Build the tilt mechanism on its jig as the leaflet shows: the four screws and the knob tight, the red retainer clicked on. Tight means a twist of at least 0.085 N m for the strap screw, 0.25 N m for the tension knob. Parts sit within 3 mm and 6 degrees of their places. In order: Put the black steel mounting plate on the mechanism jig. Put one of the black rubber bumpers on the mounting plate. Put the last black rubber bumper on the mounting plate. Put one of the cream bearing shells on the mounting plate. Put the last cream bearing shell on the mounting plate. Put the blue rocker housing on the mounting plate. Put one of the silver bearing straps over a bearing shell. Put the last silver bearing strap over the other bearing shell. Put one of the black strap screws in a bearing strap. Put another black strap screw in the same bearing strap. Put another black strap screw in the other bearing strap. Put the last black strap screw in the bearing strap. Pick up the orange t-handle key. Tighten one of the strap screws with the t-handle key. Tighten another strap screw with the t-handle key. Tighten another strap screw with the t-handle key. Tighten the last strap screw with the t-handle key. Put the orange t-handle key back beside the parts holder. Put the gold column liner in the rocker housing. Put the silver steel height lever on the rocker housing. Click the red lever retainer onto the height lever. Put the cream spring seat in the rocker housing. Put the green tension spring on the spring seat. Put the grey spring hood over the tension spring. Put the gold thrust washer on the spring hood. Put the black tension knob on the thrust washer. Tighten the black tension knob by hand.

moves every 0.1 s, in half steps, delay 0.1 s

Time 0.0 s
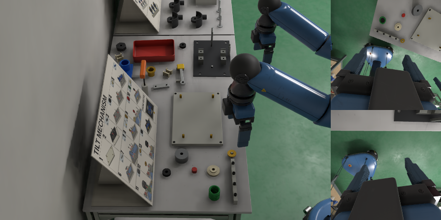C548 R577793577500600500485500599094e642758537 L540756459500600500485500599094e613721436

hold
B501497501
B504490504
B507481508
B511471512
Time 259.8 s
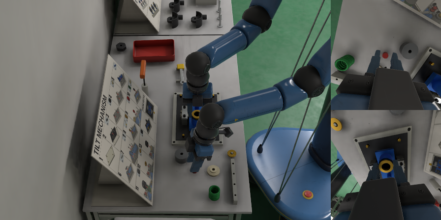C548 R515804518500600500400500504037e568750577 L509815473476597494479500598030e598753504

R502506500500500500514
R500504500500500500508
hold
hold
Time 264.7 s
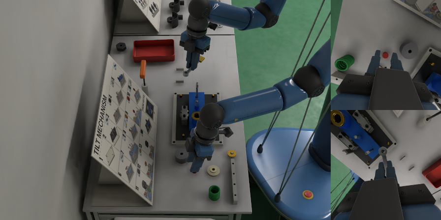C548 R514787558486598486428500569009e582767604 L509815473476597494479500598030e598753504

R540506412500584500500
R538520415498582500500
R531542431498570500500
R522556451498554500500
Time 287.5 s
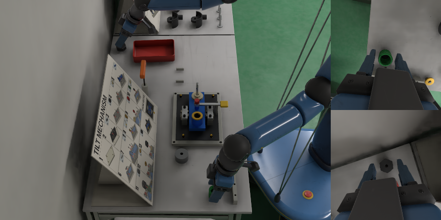C548 R441812632452587509519500598056e549750624 L524819449475597501504500600052e605754493

hold
hold
hold
hold
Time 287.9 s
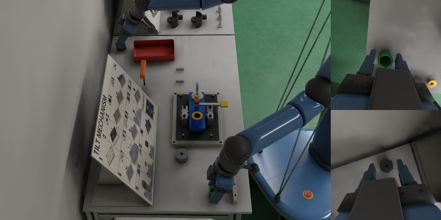C548 R441812632451587509519500598056e549750624 L524820449475597501504500600043e605754493

L500500500
L500498500
L500484502
L500464508
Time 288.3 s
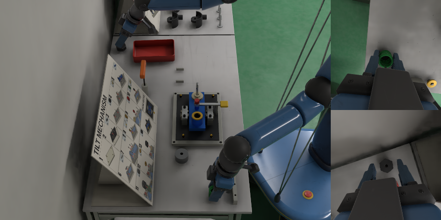C548 R441812632451587509519500598056e549750624 L524819449475597501504500600035e605754493

L497436530
L496416558
L492408590
L491410614
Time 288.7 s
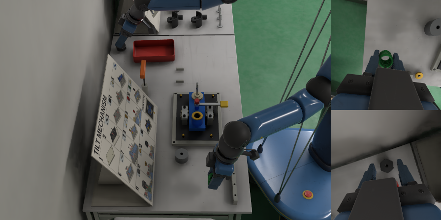C548 R441812631452587509519500598056e549750624 L523804458475597500504501600035e607758499

L489418622
L489432624
L489460624
L489484624
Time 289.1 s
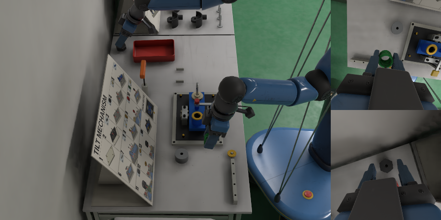C548 R441812632452587509519500598056e549750624 L521789481475597500504501600035e607759507

L489496626
L489498626
L491498624
L491498622
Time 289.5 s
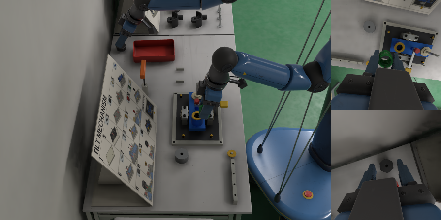C548 R441812632451587509519500598056e549750624 L518787512475597500504501600035e606761520

L491498622
L489500620
L492500604
L492500584
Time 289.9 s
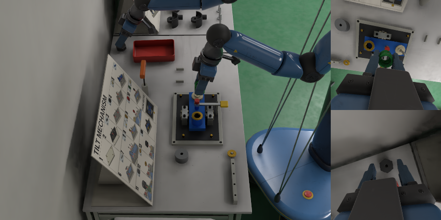C548 R441812632452587509519500598056e549750624 L516787539475597500504501600035e604759530

L496510552
L499516522
L500512504
L500506500
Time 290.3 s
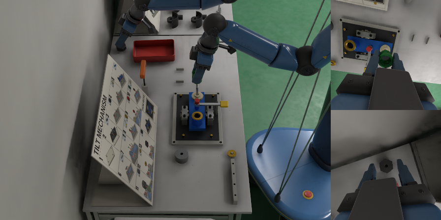C548 R441812632452587509519500598056e549750624 L515790549475597501504500600035e604759533

hold
L502500500
hold
hold
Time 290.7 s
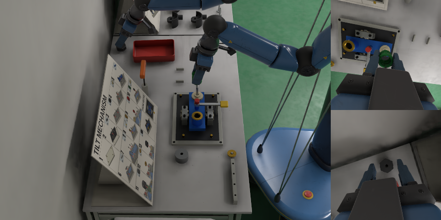C548 R441812632452587509519500598056e549750624 L515790549475597501504500600035e604759533

L502504500
L502512500
L502520500
L502528500
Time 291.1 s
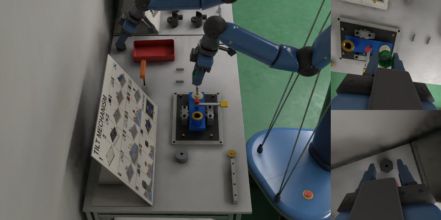C548 R441812632451587509519500598056e549750624 L515792549475597501504500600035e605759533

L502538500
L502546500
L500544500
L500538500
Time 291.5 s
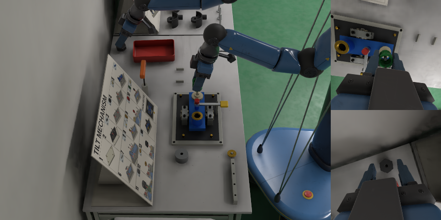C548 R441812632451587509519500598056e549750624 L516800549475597501504500600035e607760532

L502528500
L502518500
L500510500
L500506500
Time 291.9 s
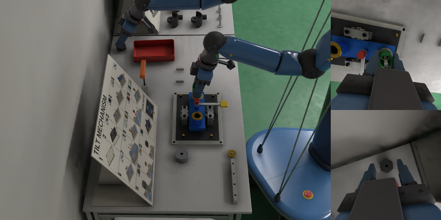C548 R441812632451587509519500598056e549750624 L516807549475597501504500600035e608761532

hold
hold
L500502500500500500514
L500502500500500498507
hold
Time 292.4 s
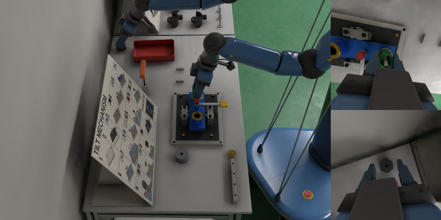C548 R441812632451587509519500598056e549750624 L516808549475597501504500600035e608761532

L502502500500500500500
hold
hold
hold
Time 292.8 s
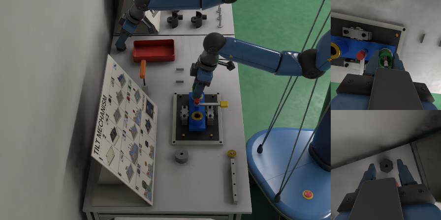C548 R441812632451587509519500598056e549750624 L516808549475597501504500600035e608761532

L500502500
L500490500
L500474500
L500452500
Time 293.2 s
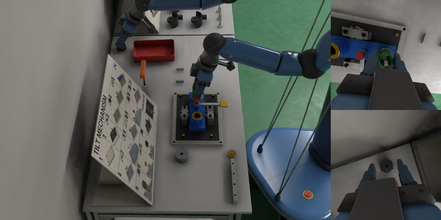C548 R441812632452587509519500598056e549750624 L516807549475597501504500600042e608761532

L500428500
L498424494
L495440480
L488464455500500500518
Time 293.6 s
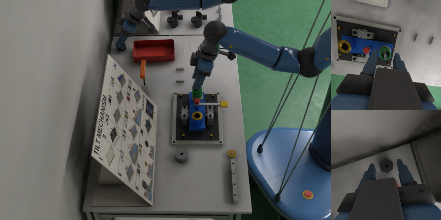C548 R441812632451587509519500598056e549750624 L515792548475597501504500600042e604759532

L479486423
L474496401
L471500389
L469506383
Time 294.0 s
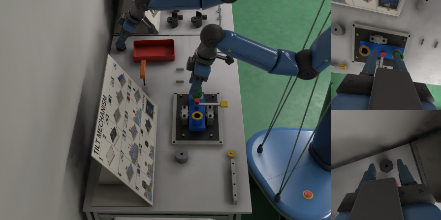C548 R441812632451587509519500598056e549750624 L511789533475597501504500600051e602758526

L471514383
L471532385
L469554385
L472570395
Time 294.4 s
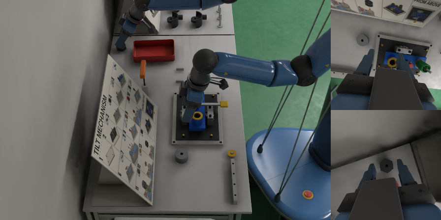C548 R441812632451587509519500598056e549750624 L505793507475597502505500600060e596754516

L479574417
L486564445
L493546474
L500526494
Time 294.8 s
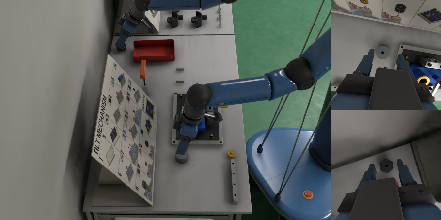C548 R441812631452587509519500598056e549750624 L499810487476597502504499600060e591748507

hold
hold
hold
hold
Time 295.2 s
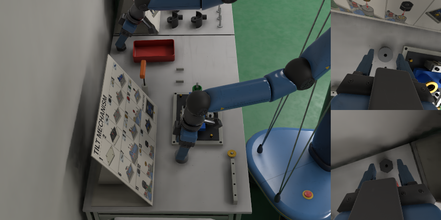C548 R441812632451587509519500598056e549750624 L500812487475597501504500600060e591748507

hold
hold
L500500502
hold
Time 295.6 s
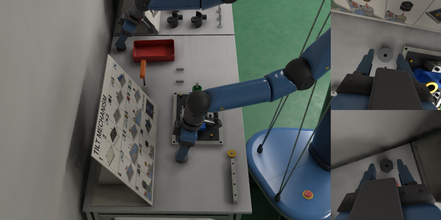C548 R441812632451587509519500598056e549750624 L500812487475597501504500600060e591748507

hold
hold
L502508500
L504516502
L502526502
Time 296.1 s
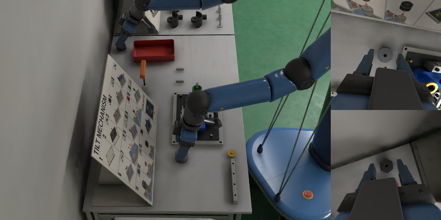C548 R441812632451587509519500598056e549750624 L500813487475597501504500600060e591748507

L500530500
L500526500
L500518500
L502514500
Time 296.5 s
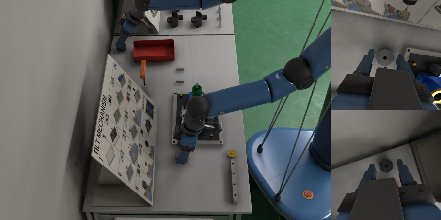C548 R441812632451587509519500598056e549750624 L500819487475597501504500600060e590747507

L502510500500500500475
hold
hold
hold
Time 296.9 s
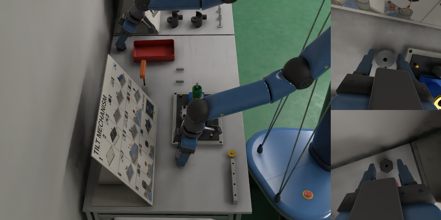C548 R441812632451587509519500598056e549750624 L500821487475597501504500600060e590747507

hold
hold
hold
hold
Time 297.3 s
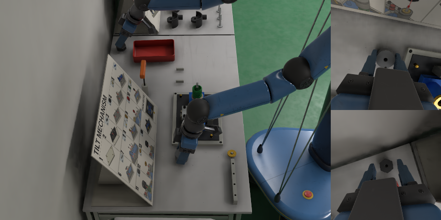C548 R441812632451587509519500598056e549750624 L500821487475597501504500600045e590747507

L500496500
L502482502
L504460510
L509434534
L515412563
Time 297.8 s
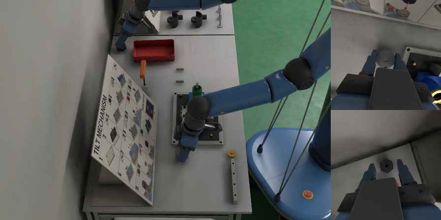C548 R441812631452587509519500598056e549750624 L500815489475597501504500600045e593750509

L524404593
L529406617500500498500
L531422625
L531440627
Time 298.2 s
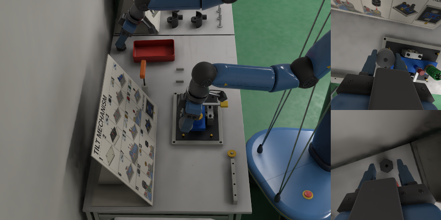C548 R441812632451587509519500598056e549750624 L506794511475597501504501600045e599756519

L531466625
L531490623
L529500611
L524502591
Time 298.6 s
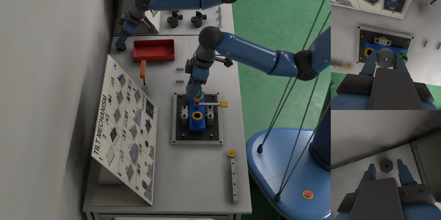C548 R441812632452587509519500598056e549750624 L512788538475597501504501600045e602758530

L516510557
L507518524
L502516506
hold
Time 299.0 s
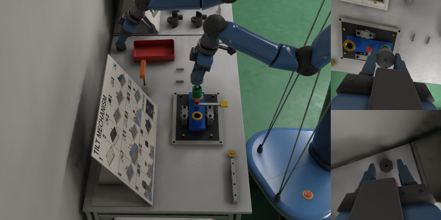C548 R441812632451587509519500598056e549750624 L515791549476597501504500600045e604759533

L500502500
hold
hold
L500498500
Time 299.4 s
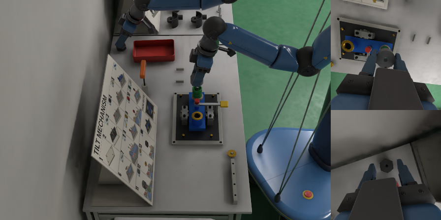C548 R441812632451587509519500598056e549750624 L515792549476597501504500600045e604759533

hold
L500502500
L502504500
L502506500
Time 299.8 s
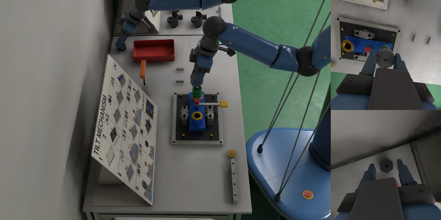C548 R441812632452587509519500598056e549750624 L515792549476597501504500600045e604759533

L502510500
L502516500
L502520500
L500524500
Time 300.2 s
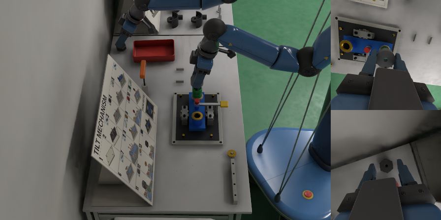C548 R441812632451587509519500598056e549750624 L515795549476597501504500600045e605760532

L500528500
L500524500
L500516500
L498508500
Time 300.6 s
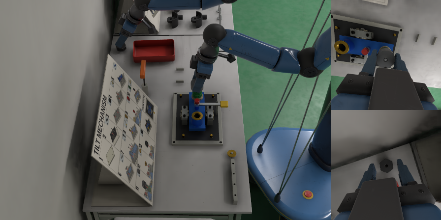C548 R441812632451587509519500598056e549750624 L516800549476597501504500600045e606760532

L500502500
hold
hold
L500504500
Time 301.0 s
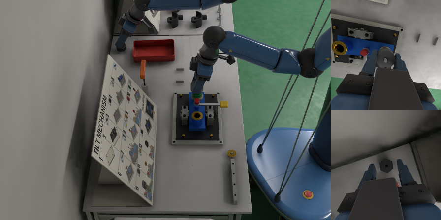C548 R441812632451587509519500598056e549750624 L515801549476597501504500600045e607760532

L500510500
L500514500
L500512500
L500508500
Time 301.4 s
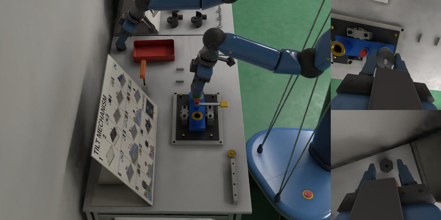C548 R441812632451587509519500598056e549750624 L515804549476597501504500600045e607761532

L500506500500500500515
L500504500500500500508
hold
hold
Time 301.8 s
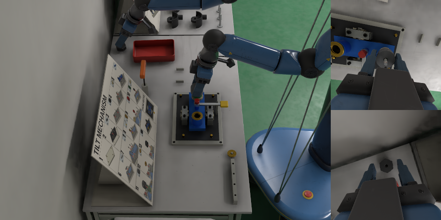C548 R441812632451587509519500598056e549750624 L515804549476597501504500600060e607761532

L500498500
L502484500
L502466500
L500444500
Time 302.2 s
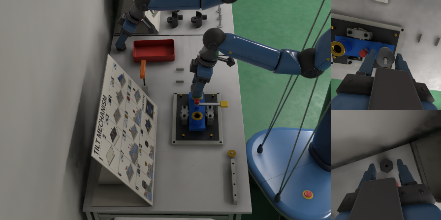C548 R441812632451587509519500598056e549750624 L516801549475597501504500600053e607760532

L502430496500498500489
L509444478500490498500
L520470455500482496500
L533488427500468492500
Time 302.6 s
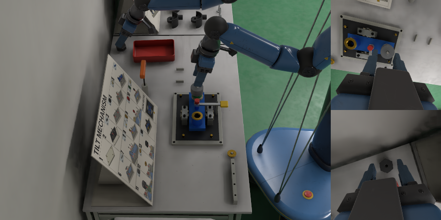C548 R441812632452587509519500598056e549750624 L518789544477597499497500600042e605760531

L542496406503456488500
L546500394503448486500
L549506390505442486500
L549522390507438486500
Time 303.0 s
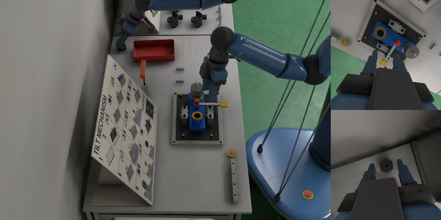C548 R441812632451587509519500598056e549750624 L526789524485599495465499594042e608762526

L549542392507440486500
L549560392506444488500
L546572396506448490500
L538576414506458492500
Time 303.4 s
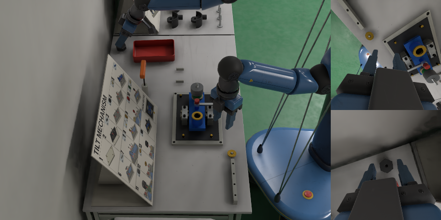C548 R441812632451587509519500598056e549750624 L538802497498600498424500565042e615765515

L529572435504472496500
L517554465502486498500
L506534488500494500500
L500516498
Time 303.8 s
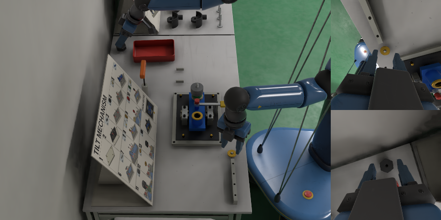C548 R441812631451587509519500598056e549750624 L542814488500600501416500554042e618766512

L500504500
hold
hold
L502508500
L504516502
